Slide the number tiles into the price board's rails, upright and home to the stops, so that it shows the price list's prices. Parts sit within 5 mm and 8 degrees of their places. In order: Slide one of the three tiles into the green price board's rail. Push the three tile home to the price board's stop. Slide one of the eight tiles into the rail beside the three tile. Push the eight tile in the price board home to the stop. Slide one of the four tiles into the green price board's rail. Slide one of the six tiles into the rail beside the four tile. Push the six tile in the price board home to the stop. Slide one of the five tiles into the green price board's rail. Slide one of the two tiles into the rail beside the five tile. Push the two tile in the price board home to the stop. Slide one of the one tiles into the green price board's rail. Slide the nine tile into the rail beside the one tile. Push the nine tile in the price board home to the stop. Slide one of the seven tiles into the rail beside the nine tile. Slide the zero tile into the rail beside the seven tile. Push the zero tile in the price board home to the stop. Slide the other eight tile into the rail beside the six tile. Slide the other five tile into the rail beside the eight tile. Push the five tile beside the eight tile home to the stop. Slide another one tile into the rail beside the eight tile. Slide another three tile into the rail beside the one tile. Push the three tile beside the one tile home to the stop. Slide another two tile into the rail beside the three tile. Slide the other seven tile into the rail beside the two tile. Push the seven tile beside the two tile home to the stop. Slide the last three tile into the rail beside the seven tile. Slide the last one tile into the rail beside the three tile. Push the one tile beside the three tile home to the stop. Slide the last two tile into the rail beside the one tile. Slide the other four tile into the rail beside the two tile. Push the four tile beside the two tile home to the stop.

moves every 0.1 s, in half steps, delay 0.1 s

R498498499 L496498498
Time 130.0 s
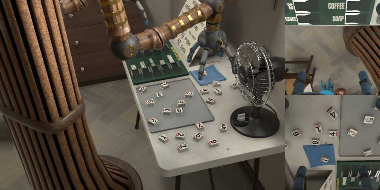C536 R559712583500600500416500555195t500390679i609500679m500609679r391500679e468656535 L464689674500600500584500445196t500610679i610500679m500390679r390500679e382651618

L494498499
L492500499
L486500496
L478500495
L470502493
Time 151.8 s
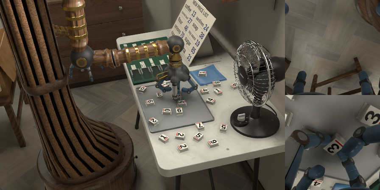C536 R520758590500600500519499598026t500481678i534500632m500526680r466500632e416689579 L377807740500600500544500410196t500610679i610500679m500390679r390500679e326679671

Rt500500499m499497500
Rt500506497m499497500
Rt500510495m499497500
Rt500511495m499497500
Rt500511495
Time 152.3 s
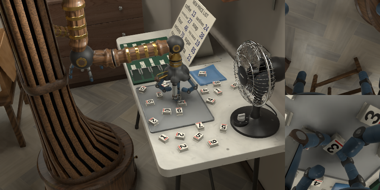C536 R520758590500600500519499598023t500482676i534500632m500525680r466500632e416689579 L377807740500600500544500410196t500610679i610500679m500390679r390500679e326679671

Rt500511494
R498502499t500510495m499497500
R498494499
R498486499t500508495
R498480499t500504497
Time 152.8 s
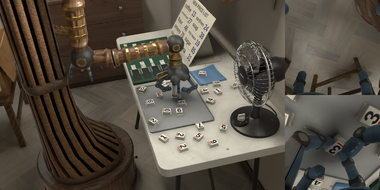C536 R520756590500600500519500598023t500488674i534500632m499530683r466500632e416689579 L378807740500600500544500410196t500610679i610500679m500390679r390500679e326679671

R497474503t500500499m500492497
R490470509500498500500
R476470520500494500500
R460474535500490500500
R446480548499488502500
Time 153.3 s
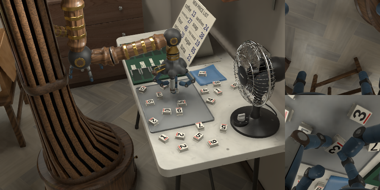C536 R516749593501600500516500599024t500485675i534500632m499529683r466500632e414689579 L378807740500600500544500410196t500610679i610500679m500390679r390500679e326679671

R433486558499486502500
R427490566502482501500
R427494566502482501500
R427496566500482500500
R428498569500482500500
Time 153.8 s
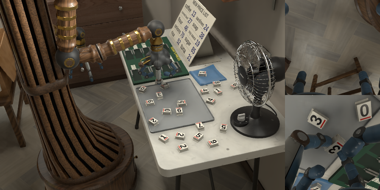C536 R497746611500600500501500600024t500485675i534500632m499529683r466500632e401687577 L377807740500600500544500410196t500610679i610500679m500390679r390500679e326679671

R428502569502484501500
R428504569502484501500e466492492
R430508565502482501500
R433514558501484503500
R447518545501488503500
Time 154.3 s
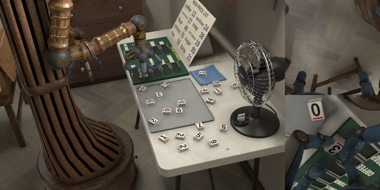C536 R476748631500600500483500599024t500485675i534500632m499529683r466500632e390684572 L377807740500600500544500410196t500610679i610500679m500390679r390500679e326679671

R465522530502492501500
R479522517502494501500
R491520505
R500512500
R501506498
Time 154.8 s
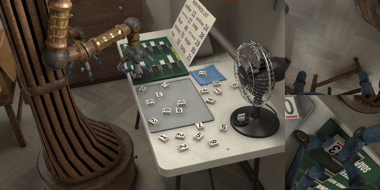C536 R470753636500600500478500598024t500485675i534500632m499529683r466500632e389684571 L377807740500600500544500410196t500610679i610500679m500390679r390500679e326679671

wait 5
R501500498
hold
hold
R502502496t500499500m500494498
R504504495t500500499m500495498
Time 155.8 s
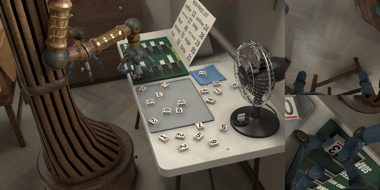C536 R471754635500600500478500598024t500485675i534500632m499528683r466500632e389684571 L377807740500600500544500410196t500610679i610500679m500390679r390500679e326679671

R504504495m500496499
R502504496t500503498
R500504496t500505498
R501506494m499498500
hold
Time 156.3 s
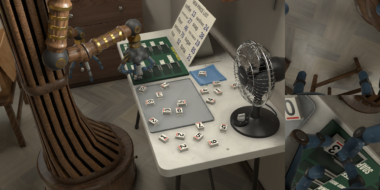C536 R471754635500600501478499598024t500485675i534500632m499528683r466500632e389684571 L377807740500600500544500410196t500610679i610500679m500390679r390500679e326679671

hold
Rt500504498
hold
Rt500497500m500502500
Rm500501500
hold
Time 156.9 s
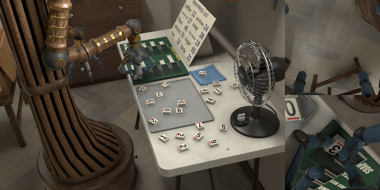C536 R471754635500600501478499598026t500483675i534500632m500529683r466500632e389684571 L377807740500600500544500410196t500610679i610500679m500390679r390500679e326679671

Rt500497500
R499506497
Rt500497500
Rt500497500
Rt500497500
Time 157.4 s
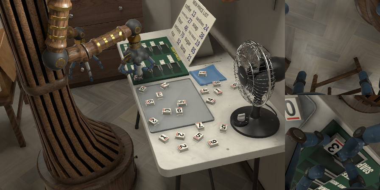C536 R471754635500600501479499598030t500479675i534500632m500529682r466500632e389684571 L377807740500600500544500410196t500610679i610500679m500390679r390500679e326679671

Rt500497500
Rt500497500
Rt500497500
hold
Rt500499500
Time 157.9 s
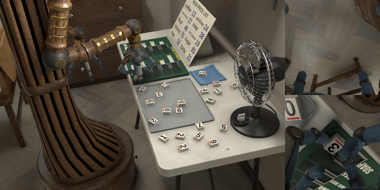C536 R471754635500600501479499598034t500475675i534500632m500529682r466500632e389684571 L377807740500600500544500410196t500610679i610500679m500390679r390500679e326679671

R499506497498500499500t500501499
R499504497
R497500497t500502499
R497498497
R499496497t500500499m501500500
Rt500499500
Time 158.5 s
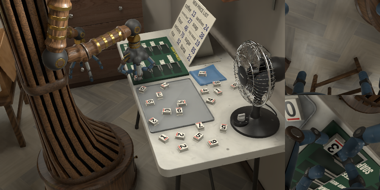C536 R471754634500600501479499598033t500477674i534500632m499530683r466500632e389683571 L377807740500600500544500410196t500610679i610500679m500390679r390500679e326679671

Rt500499500
Rt500501499
Rt500501499
Rt500497500m500502500
Rt500497500
hold
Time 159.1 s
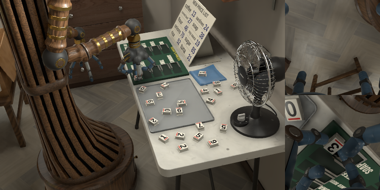C536 R471754634500600500479500598035t500475673i534500632m500530683r466500632e389683571 L377807740500600500544500410196t500610679i610500679m500390679r390500679e326679671

Rt500497500m500502500
hold
Rm500502500
hold
Rt500501499m500502500
hold
Rm500502500
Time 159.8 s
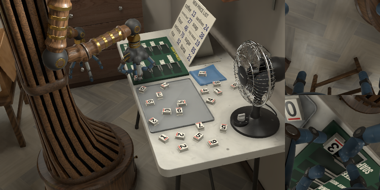C536 R471754634500600500479500598042t500472672i534500632m500534683r466500632e389683571 L377807740500600500544500410196t500610679i610500679m500390679r390500679e326679671

Rt500501499
Rt500500499m500502500
hold
Rt500500499m500502500
Rt500501499
Rt500502499m500502500
Rt500501500
Rt500500501m500502500
hold
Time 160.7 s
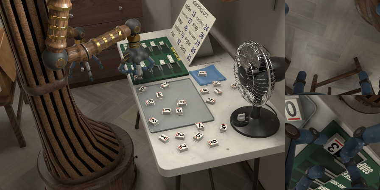C536 R471754634500600500479500598044t500474670i534500632m500538683r466500632e389683571 L377807740500600500544500410196t500610679i610500679m500390679r390500679e326679671

Rt500500499m500502500
Rt500499500
Rm500502500
Rt500501499
hold
Rt500501500m500500499
hold
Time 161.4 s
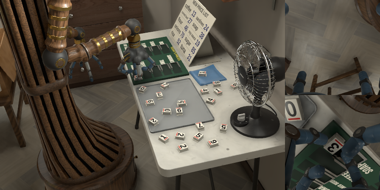C536 R471754634500600500479500598046t500475670i534500632m500540683r466500632e389683571 L377807740500600500544500410196t500610679i610500679m500390679r390500679e326679671

Rm500499499
Rm500498499
Rt500499500
Rm500498499
hold
Rt500501499
Rt500501500m500499499
Rt500497504m500497498
Rt500497504
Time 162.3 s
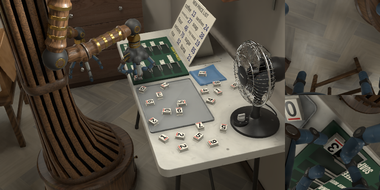C536 R471754634500600500479500598043t500474671i534500632m500537680r466500632e389683571 L377807740500600500544500410196t500610679i610500679m500390679r390500679e326679671

Rt500500501
hold
Rt500501499
hold
Rt500499501
Rt500501502m500497500
Rt500500502
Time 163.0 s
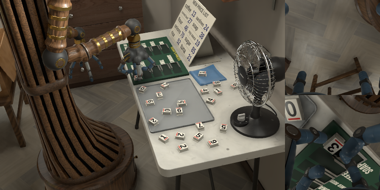C536 R471754634500600500479500598043t500473673i534500632m500535679r466500632e389683571 L377807740500600500544500410196t500610679i610500679m500390679r390500679e326679671

hold
Rt500502498
hold
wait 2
Rt500499501
Rt500498502
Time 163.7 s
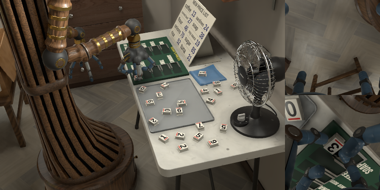C536 R471754634500600500479500598037t500475673i534500632m500532679r466500632e389683571 L377807740500600500544500410196t500610679i610500679m500390679r390500679e326679671

Rt500498503
hold
Rt500502498
hold
Rt500501498
R499500502
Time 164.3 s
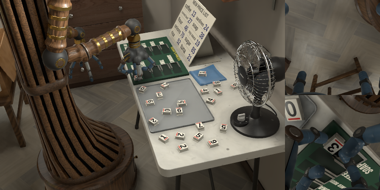C536 R471754634500600500479500598038t500475673i534500632m500532679r466500632e389683571 L377807740500600500544500410196t500610679i610500679m500390679r390500679e326679671

R501502503t500499501
R501504503t500499502
R501504503t500498502
R501502503
R501502503t500501498
